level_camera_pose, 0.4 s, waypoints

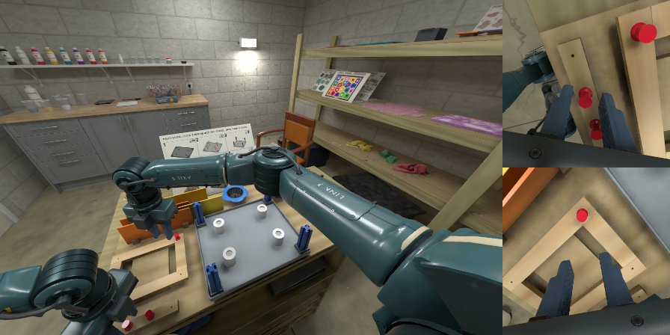R -252 419 299, 0 100 1, 99 0 -11, 30. L -279 488 124, 0 100 0, 10 1 99, 30. Base. Head -23 33. Camera 538, 0 54 84, 100 0 0
R437605325500600501599500489030 L430622281500600500510501599030 B500500500 E500500

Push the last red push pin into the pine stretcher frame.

L430624281500600500511500599030
